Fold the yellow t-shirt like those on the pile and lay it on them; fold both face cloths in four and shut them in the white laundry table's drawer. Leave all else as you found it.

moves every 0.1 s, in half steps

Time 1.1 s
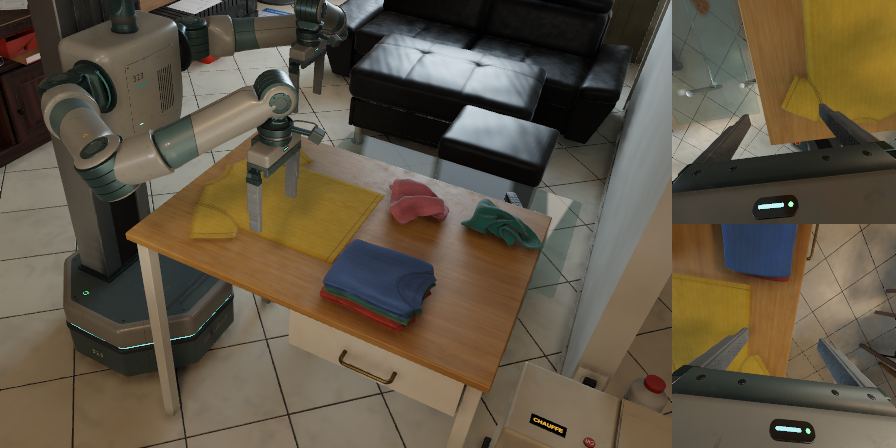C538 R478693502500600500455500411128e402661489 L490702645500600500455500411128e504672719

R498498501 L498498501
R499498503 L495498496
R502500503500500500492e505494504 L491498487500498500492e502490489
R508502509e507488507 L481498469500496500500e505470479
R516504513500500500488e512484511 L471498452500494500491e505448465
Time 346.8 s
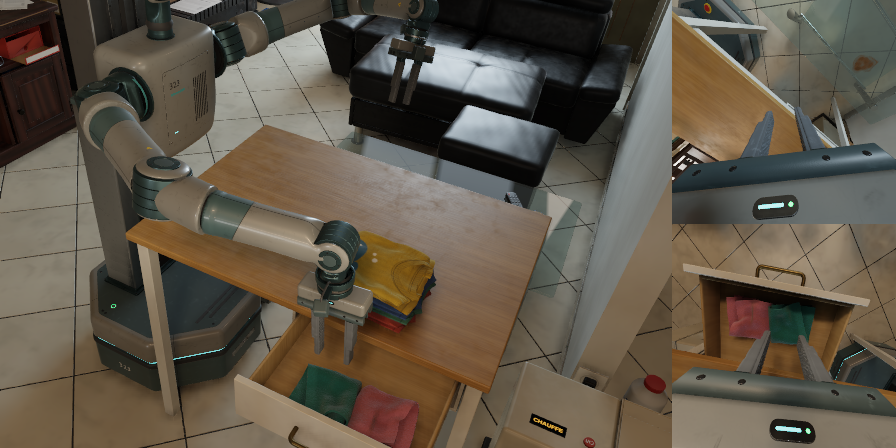C538 R512732442506600497410507542052e428662475 L559704659485594470590526536039e511658740

R486518490498500497515
R478536482
R470552477498500494512
R469564476497500492500
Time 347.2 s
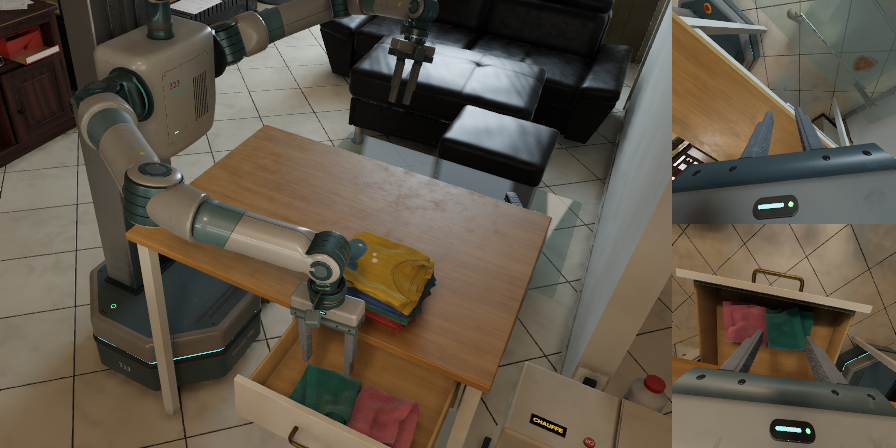C538 R509738439508600496410509542077e425664473 L559704659485594470590526536039e511658740

R469572476497500492512
R472576478497500492500
R475580481497500492506
R480580485497500492500
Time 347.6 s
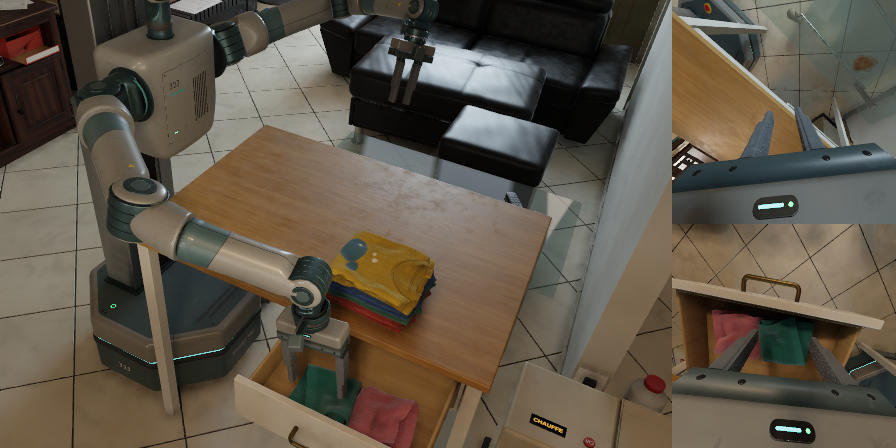C538 R505750435512599495410513542095e418670469 L559704659485594470590526536039e511658740

R485580486
R490580490
R493576490
R497566495499500498500
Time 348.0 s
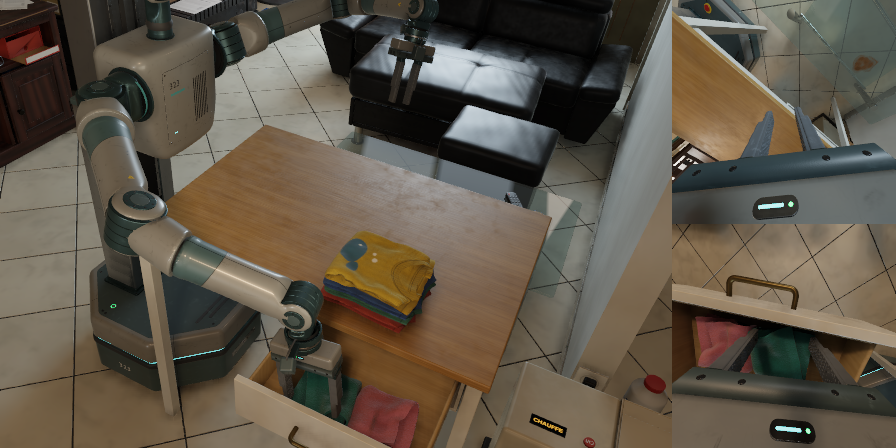C538 R503763433514599494410515542095e416677469 L559704659485594470590526536039e511658740

R499548498
R500528500
hold
hold
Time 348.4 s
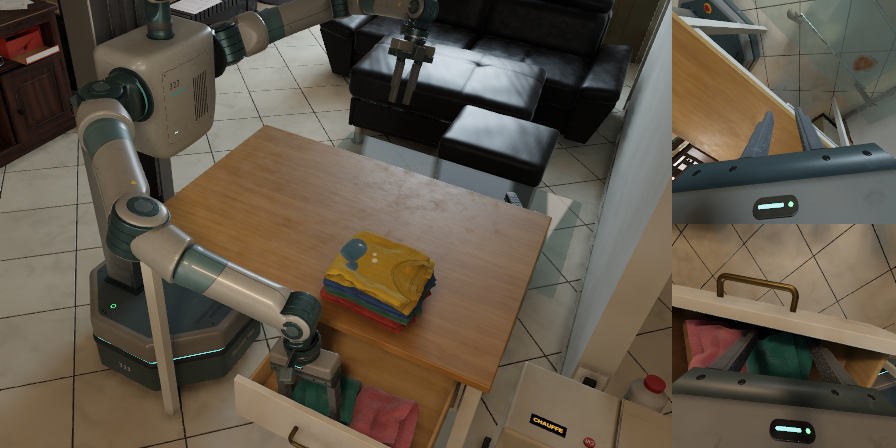C538 R503768433514599493410516542095e417680469 L559704659485594470590526536039e511658740

hold
R494500502500500500490
R491500504500500500490
R488500504500500500492
R486498505500500500490
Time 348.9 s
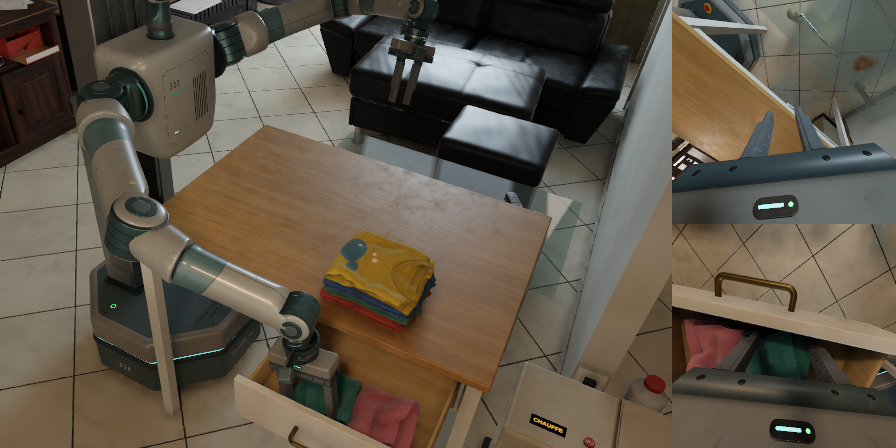C538 R503768434514599493410516542080e416680469 L559704659485594470590526536039e511658740

R486498505500500500490
R487498506500500500490
R487500506500500500491
R488502508500500500490
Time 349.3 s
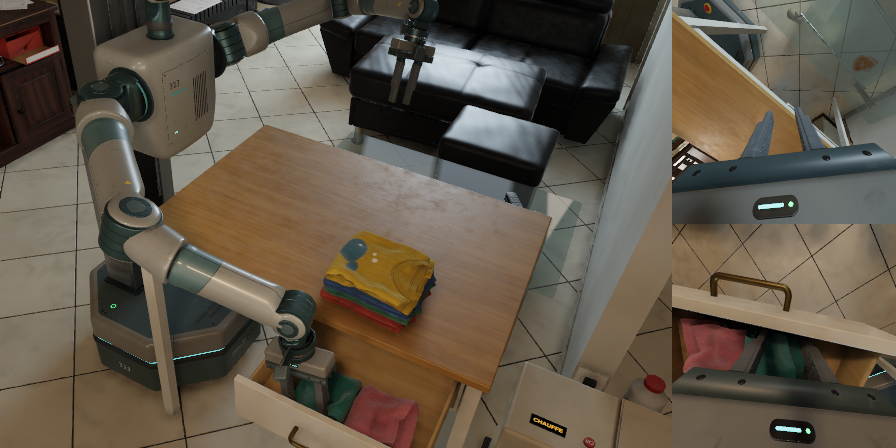C538 R501768434514599493410516542061e414680468 L559704659485594470590526536039e511658740

R486502507
R486500507500500500490
R485500506500500500490
R486500505
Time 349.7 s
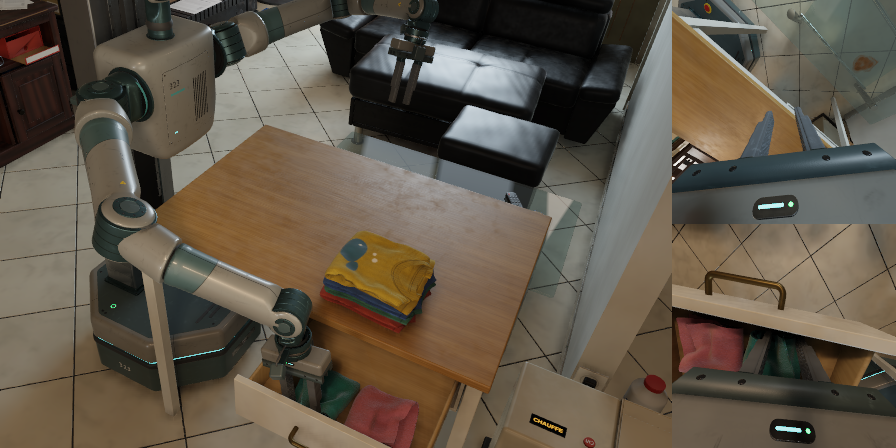C538 R499768435514599493411516542045e411679467 L559704659485594470590526536039e511658740

hold
hold
hold
R498500501500500500505
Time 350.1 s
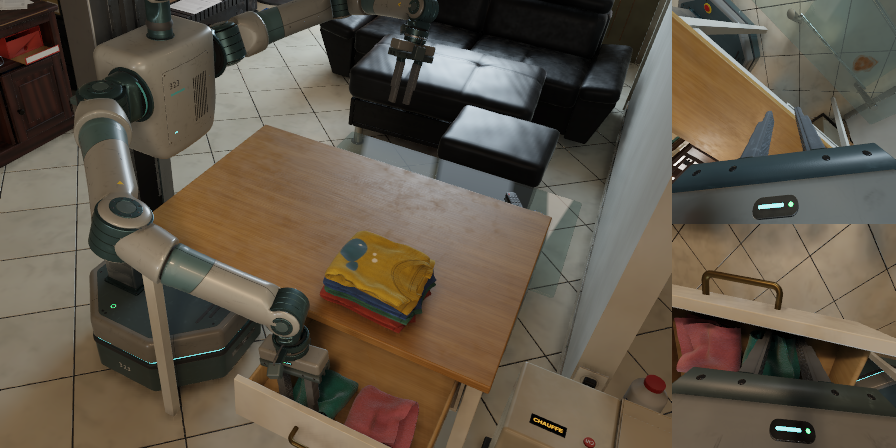C538 R498768436514599493410516542045e410679466 L559704659485594470590526536039e511658740

hold
R498500501500500500496
hold
hold
hold
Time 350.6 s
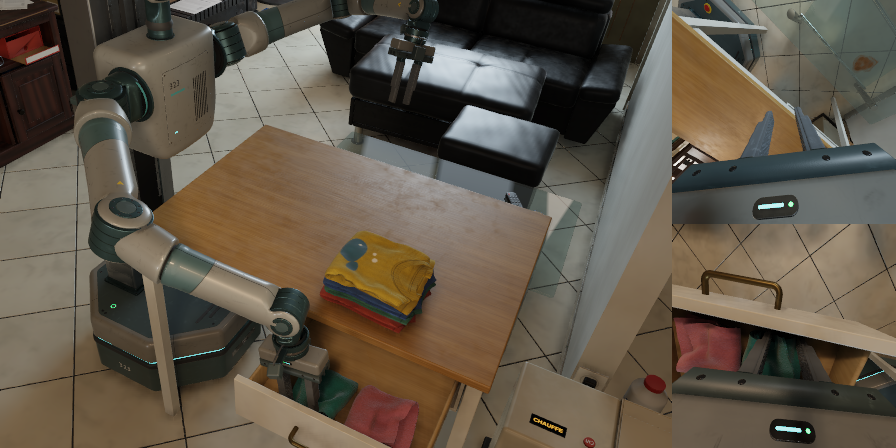C538 R498769436514599493411516542047e410679466 L559704659485594470590526536039e511658740

R501498497500500500510
R504498495500500500520
R508498494
R511498495500500500510
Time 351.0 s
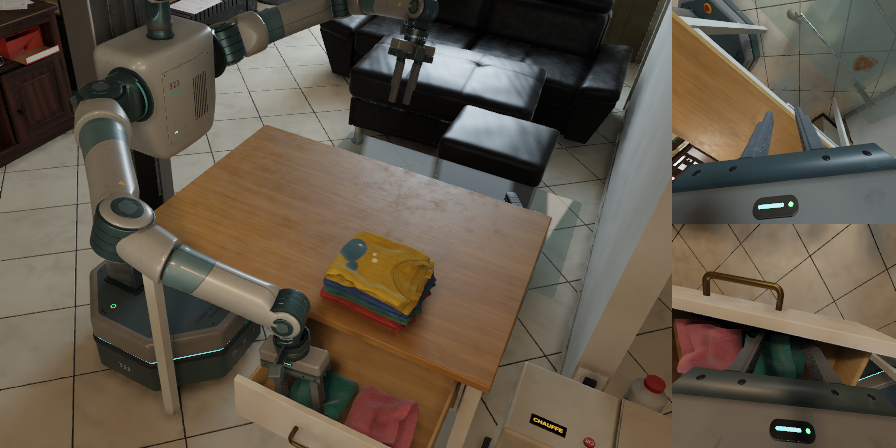C538 R499769435514599493411516542067e411680467 L559704659485594470590526536039e511658740

R512496496
R512496496500500500506
R512494496
R509494496
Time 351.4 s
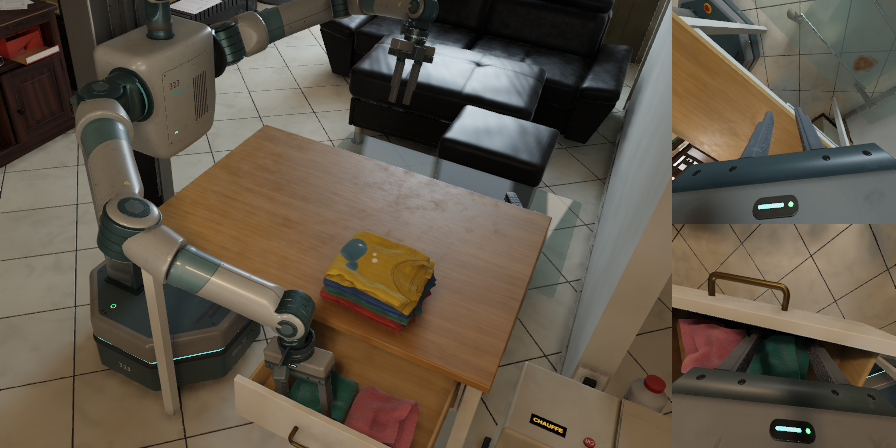C538 R501768434514599494410515542083e414680468 L559704659485594470590526536039e511658740

R508482497e515490507
R504468499
R502446503498500497500
R501432509498500494490
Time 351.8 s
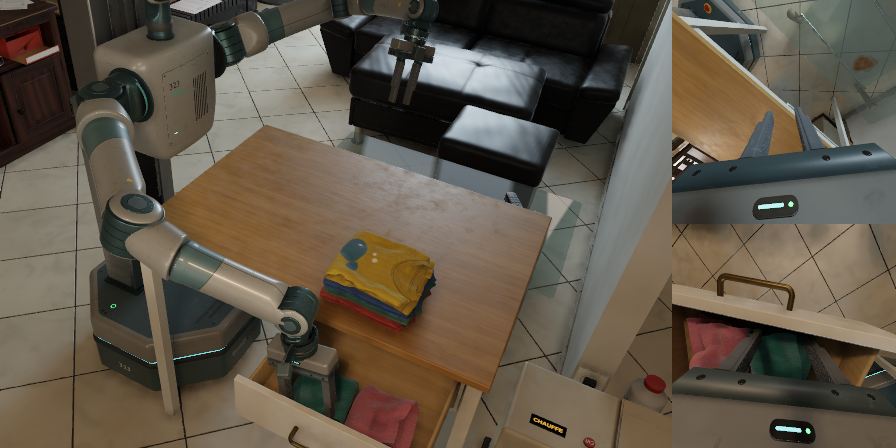C538 R502764434514599493410516542083e415677468 L559704659485594470590526536039e511659740

R497426517495500486488
R491430523491500480485
R485438535487500475500
R479444544487500470490
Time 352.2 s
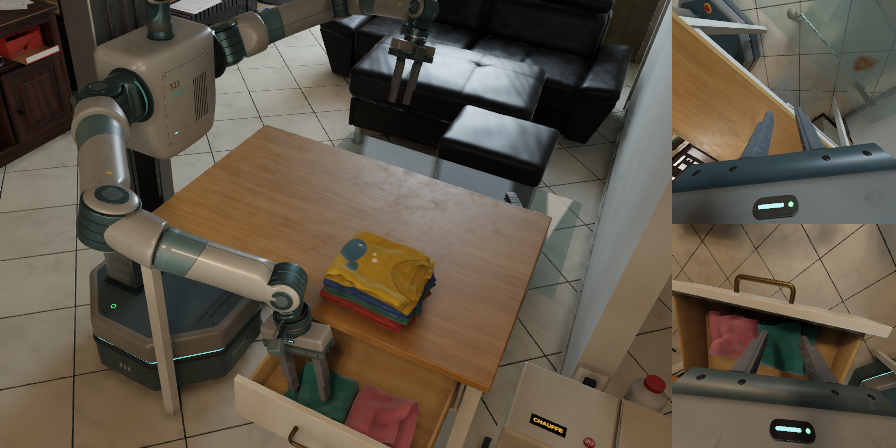C538 R501754437523597489412526541059e404671464 L559704659484594470590526536039e511659740

R474452554487498470500
R472458558488498469496
R474470554490498475500
R477480545494500480500
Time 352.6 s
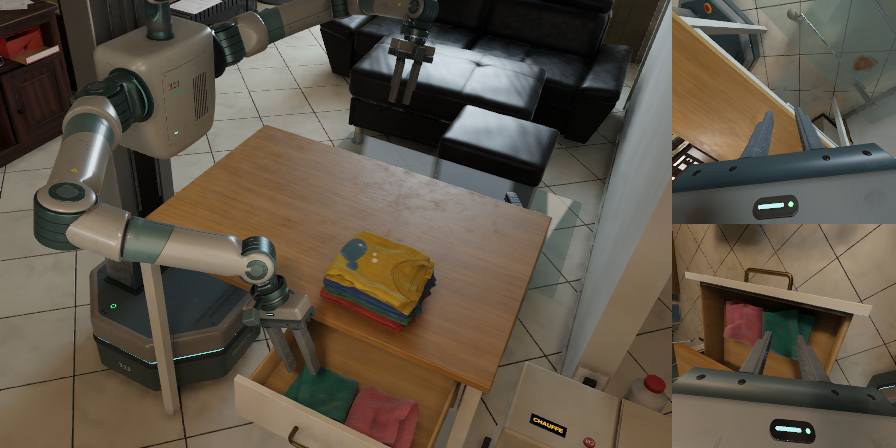C538 R497747445538590482418543538045e388669461 L558704659485594470590526536039e511659740

R486490529
hold
hold
hold
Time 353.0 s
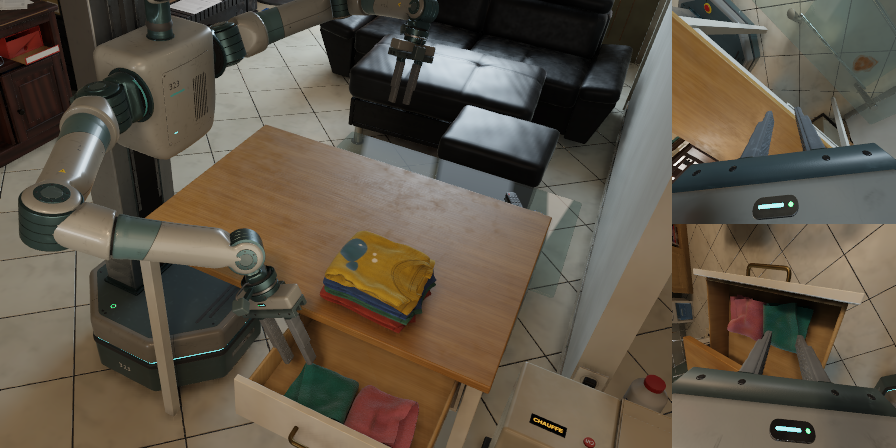C538 R496746449543588480420547537045e384670460 L559704659485594470590526536039e511659740

hold
R496494498
R494488495502498499495
R493478486503498498500
R490470478506498498495
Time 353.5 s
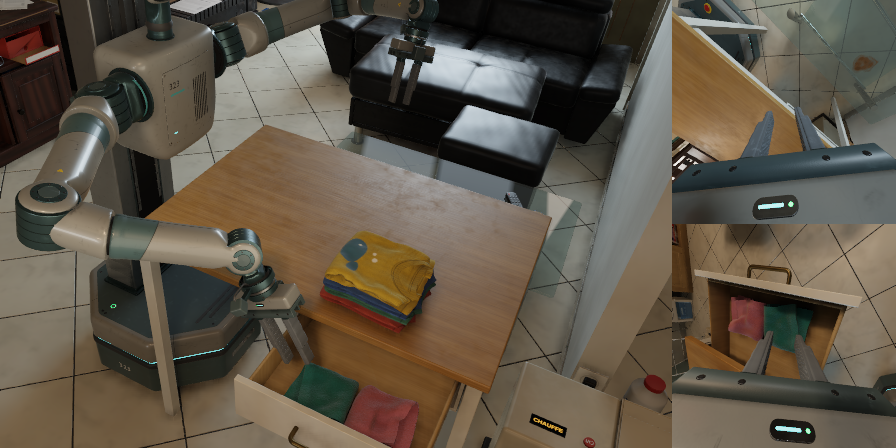C538 R495744448543588482420547537035e382669460 L559704659485594470590526536039e511659740

R484464470508498497500
R481460465508496497495e480488499
R476460461509496496500
R473462458509496496494
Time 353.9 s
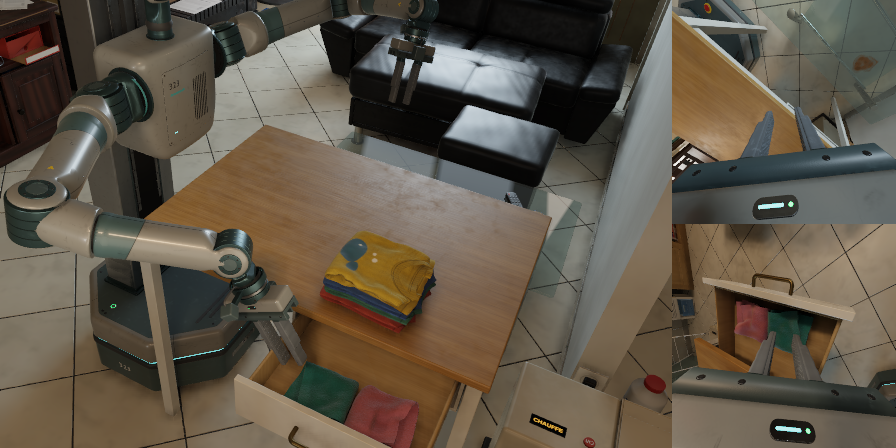C538 R492738442545588487420546538024e379668460 L559704659485594470590526536039e511659740

R471472454512496496500
R472480449512494496493
R470490443514494495500
R471498440517494496494
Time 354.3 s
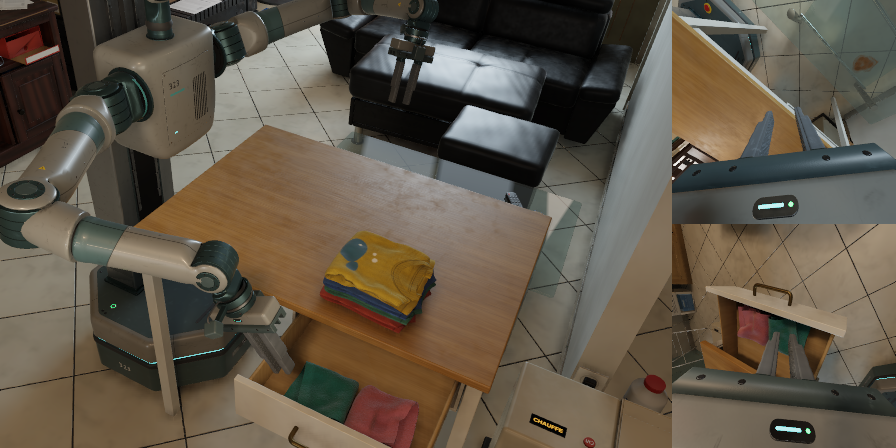C538 R488735434547588494420545539011e375668460 L559704659485594470590526536039e511659740

R468506437518494495500
R469510434518492495496
R470514436517492493500
R474516441517492493495
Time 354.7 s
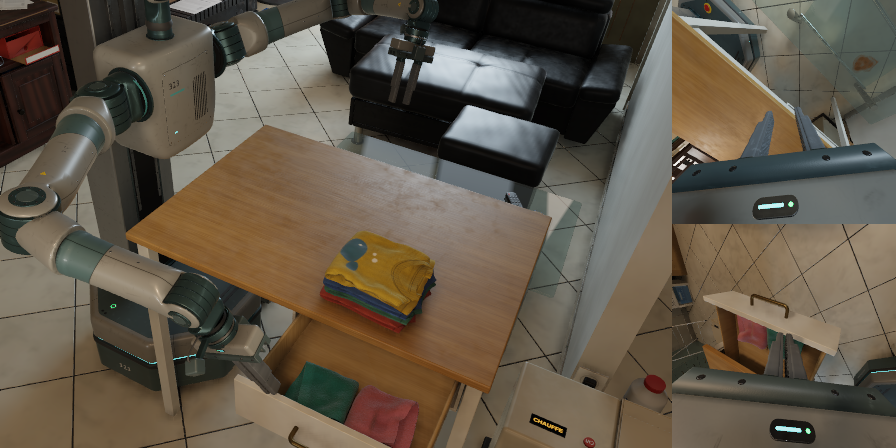C538 R483737423549587505419543540000e375672460 L558704659485594470590526536039e511659740

R481522455517494496500
R490528471515494497500
R498536487512496496500
R501546494511496498500
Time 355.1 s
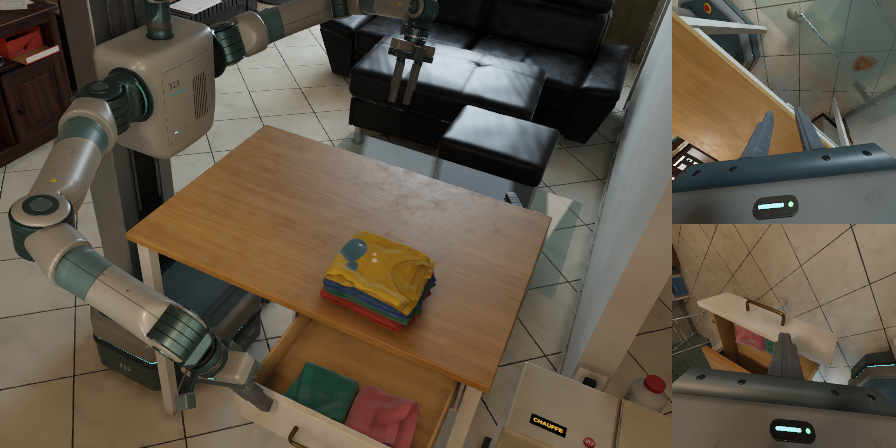C538 R482742418551585514419542541000e379675460 L559704659485594470590526536039e511659740

R503554501509496496500
R502560503508496497500
R502558506508496497500e528528505
R502550506
